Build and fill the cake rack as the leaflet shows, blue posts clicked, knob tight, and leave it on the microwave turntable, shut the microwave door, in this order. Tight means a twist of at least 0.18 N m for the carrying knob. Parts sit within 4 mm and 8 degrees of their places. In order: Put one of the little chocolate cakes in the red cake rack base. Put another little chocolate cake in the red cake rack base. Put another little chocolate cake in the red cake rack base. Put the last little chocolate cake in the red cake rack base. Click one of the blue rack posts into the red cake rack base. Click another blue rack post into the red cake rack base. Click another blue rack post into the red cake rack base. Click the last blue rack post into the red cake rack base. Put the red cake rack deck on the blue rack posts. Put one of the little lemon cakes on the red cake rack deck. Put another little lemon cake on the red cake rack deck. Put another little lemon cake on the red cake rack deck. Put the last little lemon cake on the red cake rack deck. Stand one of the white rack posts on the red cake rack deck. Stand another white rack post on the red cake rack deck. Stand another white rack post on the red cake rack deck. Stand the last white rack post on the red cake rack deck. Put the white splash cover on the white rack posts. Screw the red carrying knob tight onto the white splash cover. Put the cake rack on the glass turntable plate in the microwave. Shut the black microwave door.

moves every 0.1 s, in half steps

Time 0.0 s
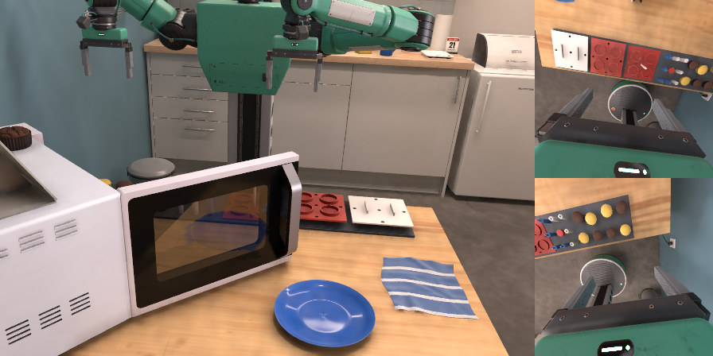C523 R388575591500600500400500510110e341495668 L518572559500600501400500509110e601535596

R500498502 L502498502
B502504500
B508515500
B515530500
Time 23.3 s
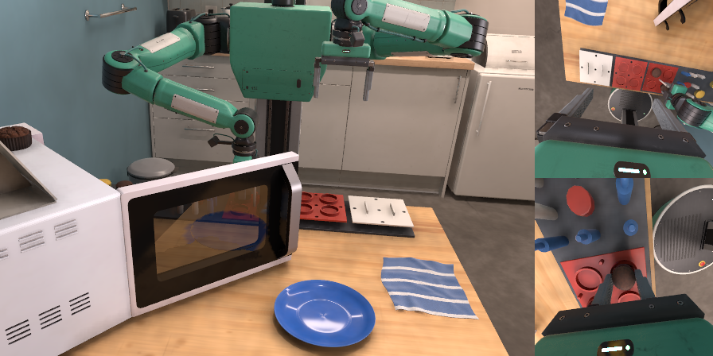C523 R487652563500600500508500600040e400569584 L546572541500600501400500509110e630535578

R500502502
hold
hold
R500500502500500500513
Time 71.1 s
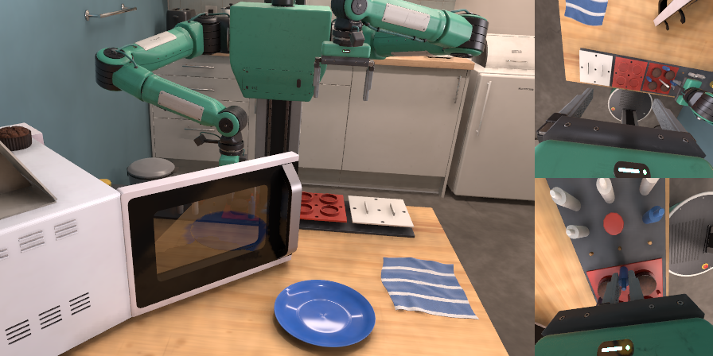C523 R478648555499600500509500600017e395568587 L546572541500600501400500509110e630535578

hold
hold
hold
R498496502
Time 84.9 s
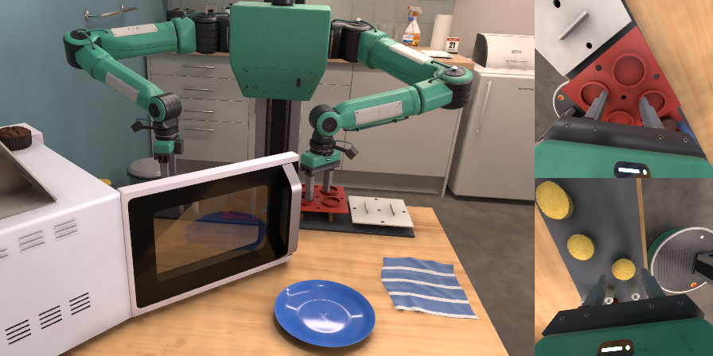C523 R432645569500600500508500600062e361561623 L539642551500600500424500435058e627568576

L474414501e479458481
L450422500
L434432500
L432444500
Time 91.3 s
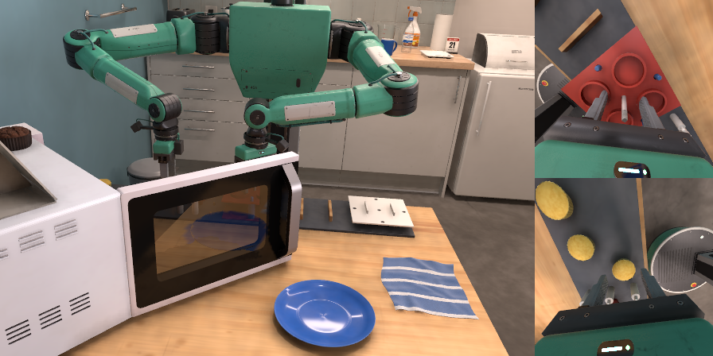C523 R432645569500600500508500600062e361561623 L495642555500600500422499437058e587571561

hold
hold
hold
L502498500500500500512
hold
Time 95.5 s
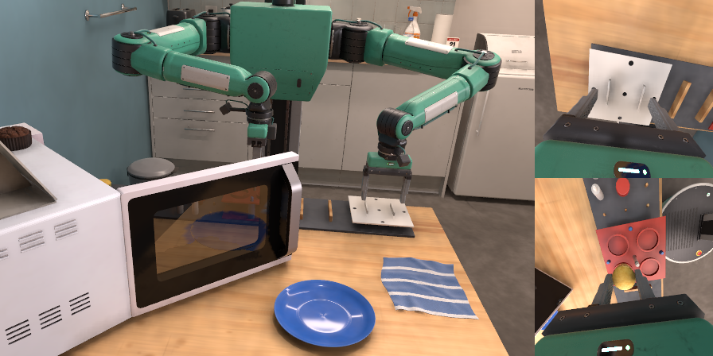C523 R499624545500600501509499600040e412556577 L583643545499600500400499508094e654561600

R536552489
R516536495
R502518500
hold
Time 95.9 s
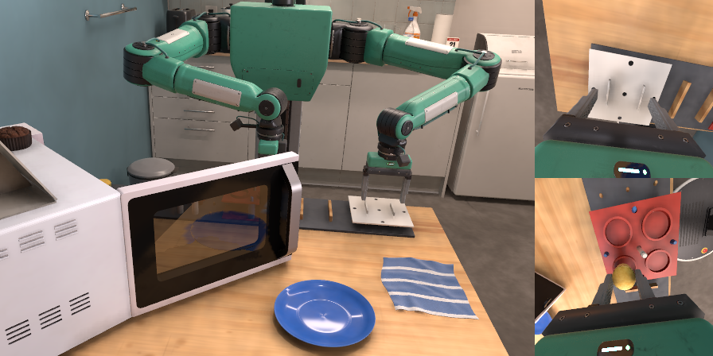C523 R504633543500600500509500600040e418561575 L583642545499600500400499508094e654561600

R498500502
hold
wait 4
R496498504 L496496502
hold
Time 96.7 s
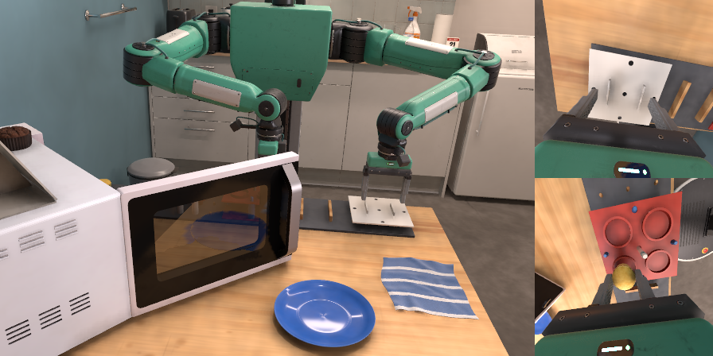C523 R504633543500600500509500600040e417562575 L583642545499600500400499508094e654561600

hold
L498498502
hold
R498500502
R498506502
R498514504
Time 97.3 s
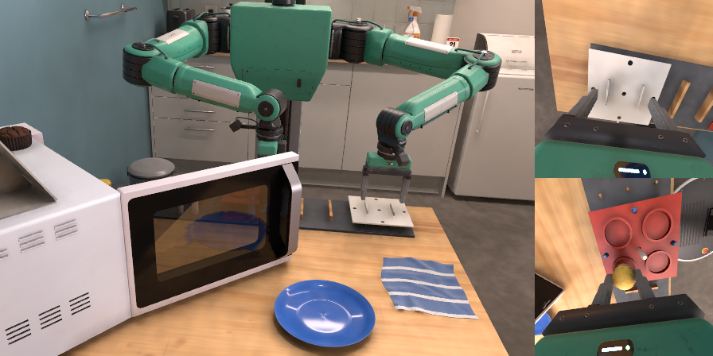C523 R503633544500600500509500600040e417562575 L583642546499600500400499508094e654561600

R498520504
R498522504
R498518502
R498514502
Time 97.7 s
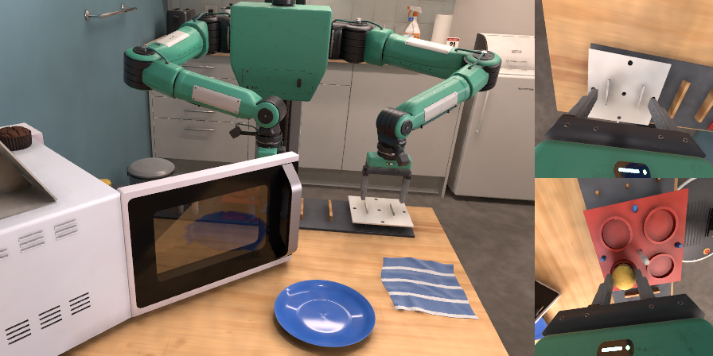C523 R503638544500600500509500600040e417564576 L583642545499600500400499508094e654561600

hold
R498502502
hold
hold
R498500502500500500514
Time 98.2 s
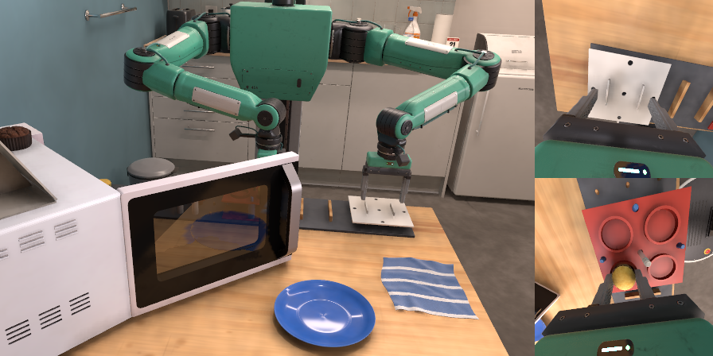C523 R503639544500600500509500600040e418565576 L583642546499600500400499508094e654561600

hold
L498498502
hold
R498494502
R498478502
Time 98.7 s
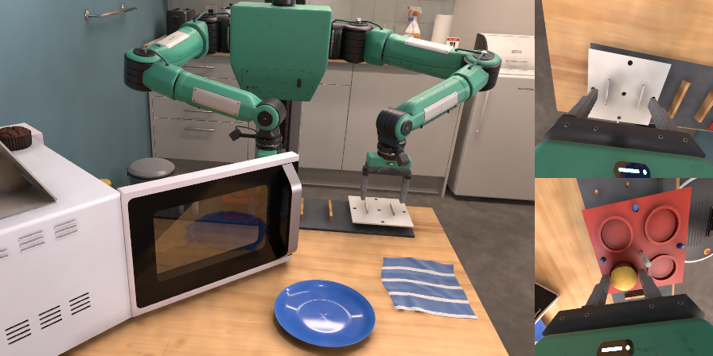C523 R503639544500600500509500600054e418565576 L583642546499600500400499508094e654561600

R496458502498500500508
R484434503
R466424505500500500500
R430448509
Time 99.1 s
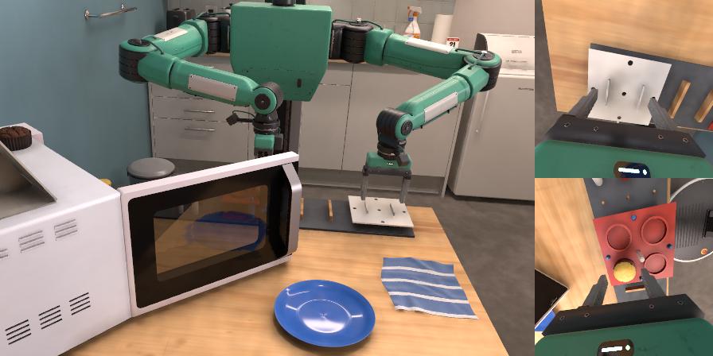C523 R500627544500600500509500600062e413558577 L583642546499600500400499508094e654561600

R402484510
R388508510
R388518512
R390524512
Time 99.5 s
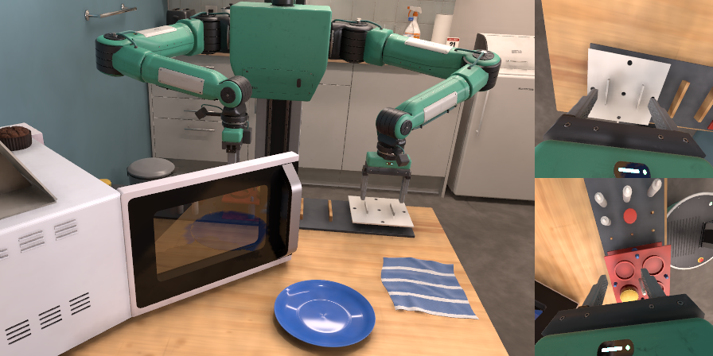C523 R478627546500600500509500600062e395558586 L583642546499600500400499508094e654561600

R392528512
R394530512e430504557
R392530510e432502560
R392528510e440506560
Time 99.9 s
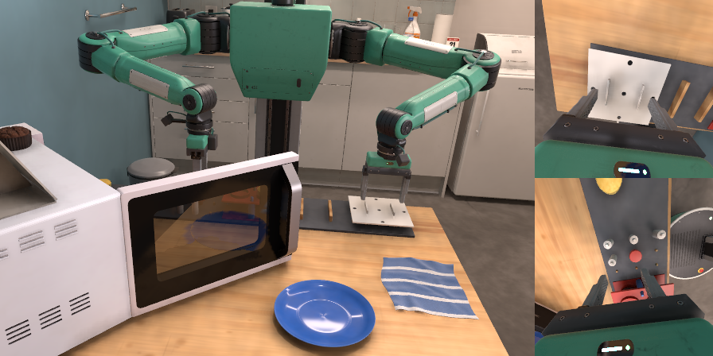C523 R455633548500600500509500600062e379559599 L583642546499600500400499508094e654560600

R392530512e442504562
R394530512
R394528510
R396528510
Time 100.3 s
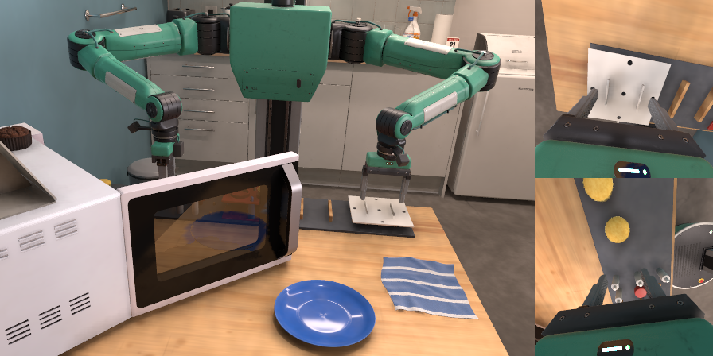C523 R432640551500600500508500600062e367560613 L583642546500600500400500508094e654561600

R404526511
R426520509
R452512506
R480504503
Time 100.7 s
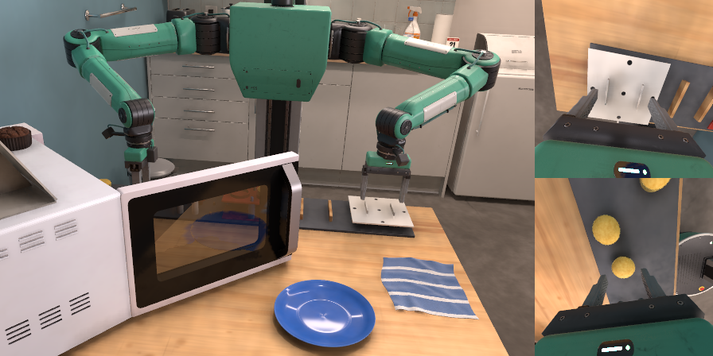C523 R416645553500600500508500600062e361561623 L582642546500600500400500508094e654561600

hold
R500498500
hold
R500498502
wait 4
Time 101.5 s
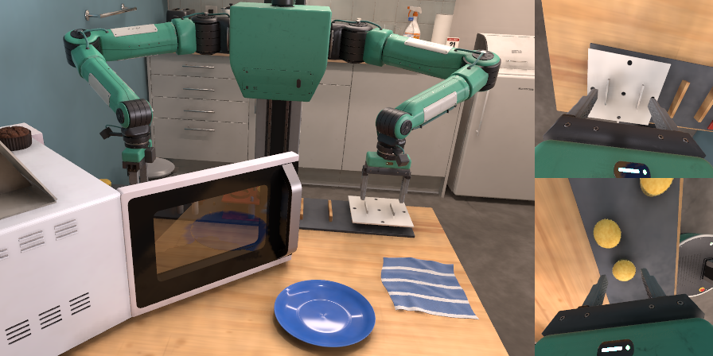C523 R415645553500600500509500600062e361561623 L582642546500600500400500508094e654561600

hold
R502498500
hold
R502498502
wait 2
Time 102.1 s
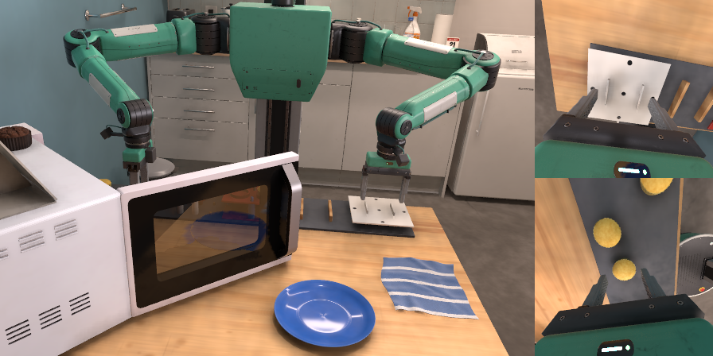C523 R416645552500600500509500600062e361561623 L582642546500600500400500508094e654561600

R500508502
R500518502
R500526502
R500530502498500498500
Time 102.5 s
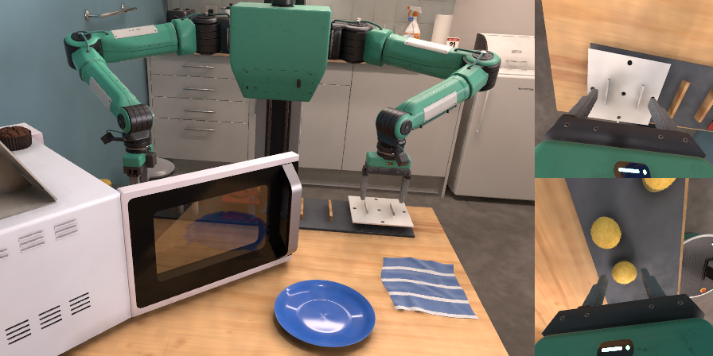C523 R416649552500600500508500600062e362563622 L583642546500600500400500508094e654561600

R500528504e506504492
R500522504e506504492
R500510502
hold
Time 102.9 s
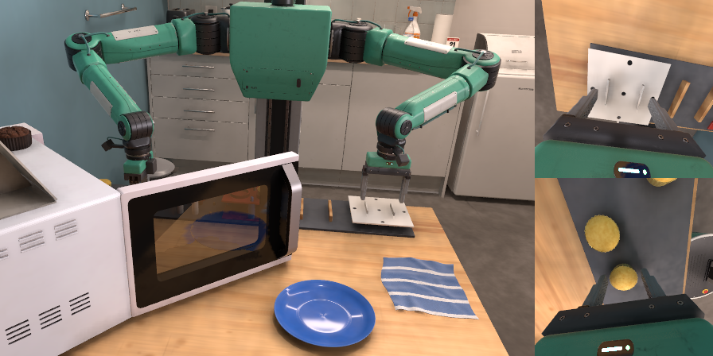C523 R416653553500600499508501600062e362564622 L583642546500600500400500508094e654561600

hold
R500498502500502500476
hold
hold
hold
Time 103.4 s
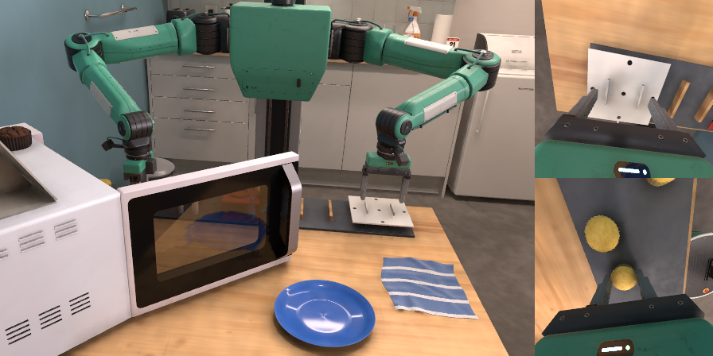C523 R416653553500600499509500600043e362564622 L582642546500600500400500508094e654561600

R500496502
R504482502
R512464504
R538448509
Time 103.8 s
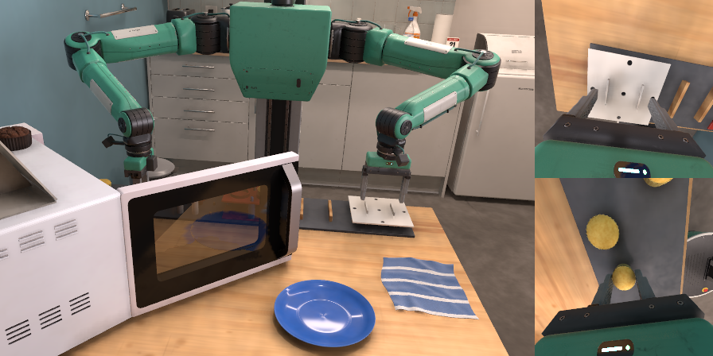C523 R417650553501600499509501600040e362563622 L582642546500600500400500508094e654561600

R569442514
R589444517
R599450516
R603464518e538490443
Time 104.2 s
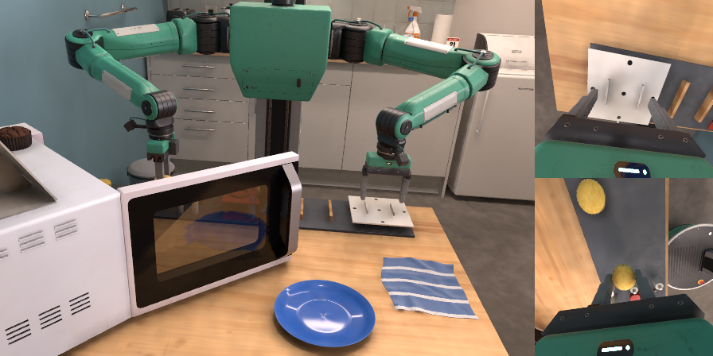C523 R434638555500600499509501600040e366560615 L583642546500600500400500508094e654561600

R607474520
R607480520
R609484520
R609488520
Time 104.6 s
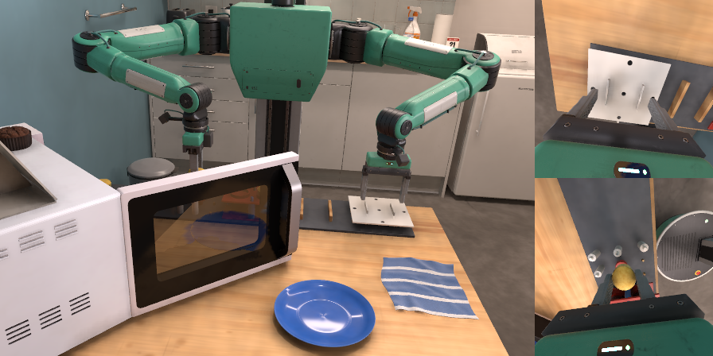C523 R457634559500600499509501600040e376560602 L583642546500600500400500508094e654561600

R609490518500498500500
R607494518e580506435
R601496518500500500500e580504441
R577498515
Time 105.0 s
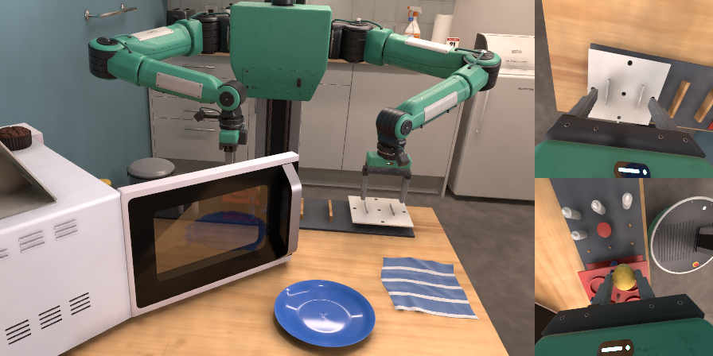C523 R480633562500600500509501600040e392561588 L583642545499600500400499508094e654560600

R548500510
R522498507
hold
hold
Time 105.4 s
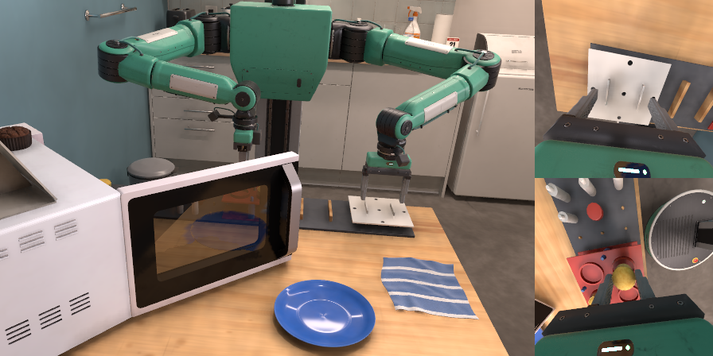C523 R487633564500600500509500600040e398562585 L583642546499600500400499508094e654561600

hold
hold
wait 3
R496498502
hold
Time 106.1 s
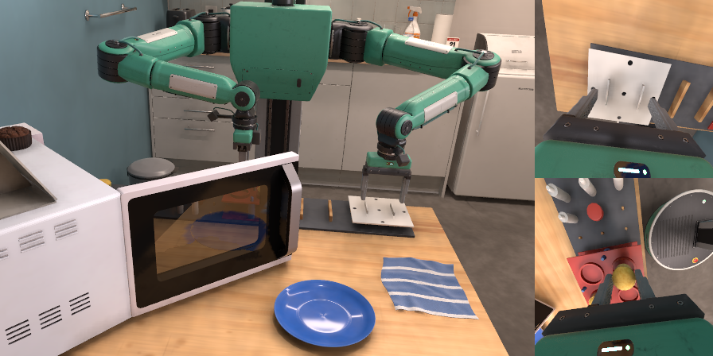C523 R487633564500600500509500600040e397562585 L583642546499600500400499508094e654561600

hold
hold
R500508500
R500516500
R498520500
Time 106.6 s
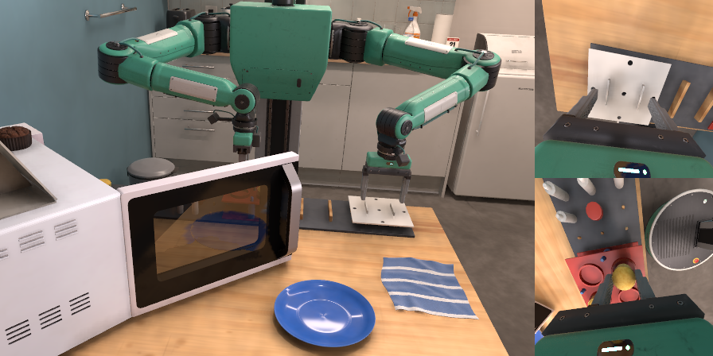C523 R487635563500600499509501600040e398563585 L583642546499600500400499508094e654561600

R498520502
R498518502
R500514502
R500508500
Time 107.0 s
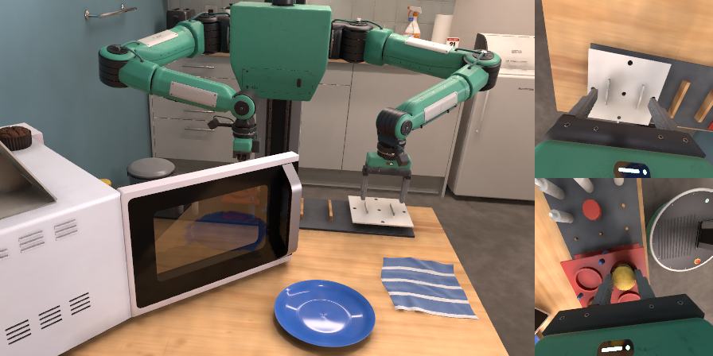C523 R487639563500600500509500600040e398565585 L583642546499600500400499508094e654561600

hold
R498498502
hold
R498498502500500500514
hold
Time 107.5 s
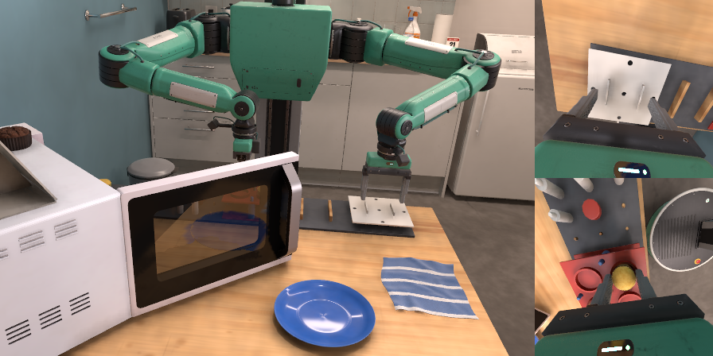C523 R487639563500600500509500600054e398566585 L583642546499600500400499508094e654561600

hold
hold
R498496502
R498484502
R498466502500500500508
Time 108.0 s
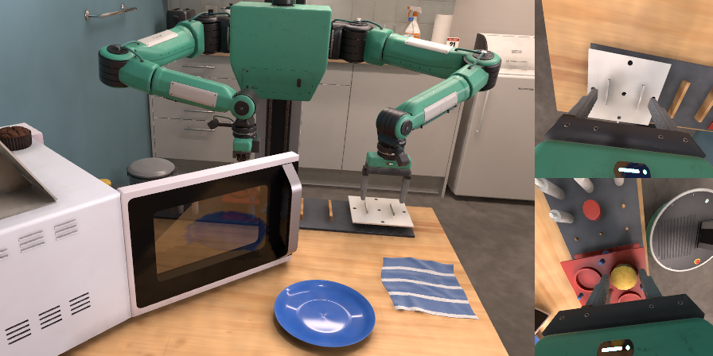C523 R487638563500600500509500600054e398565585 L583642546499600500400499508094e654561600

R492440500
R480428499
R448454494
R414492491
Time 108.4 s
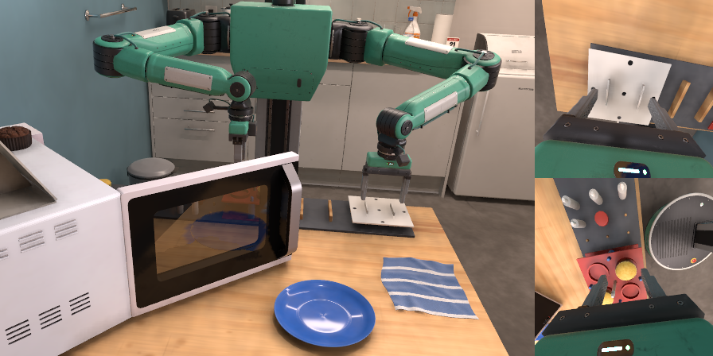C523 R482626562500600499509501600062e393559587 L583642546499600500400499508094e654560600

R397514488e428498555
R397520488e432498556
R399522486e436500558
R401522486e442502558
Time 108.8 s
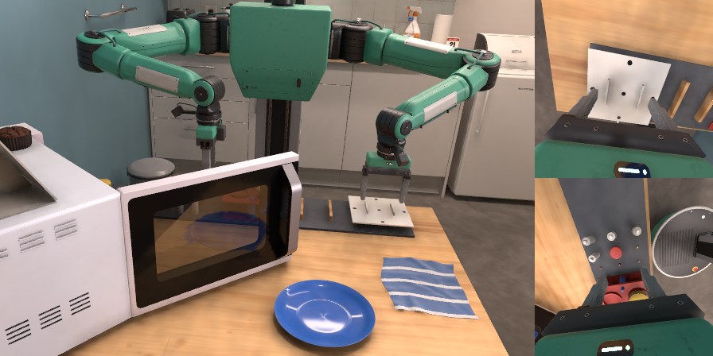C523 R460630559500600500509500600062e378559600 L583642546500600500400499508094e654561600

R399520486500500500500
R399522486
R399522488
R401522487
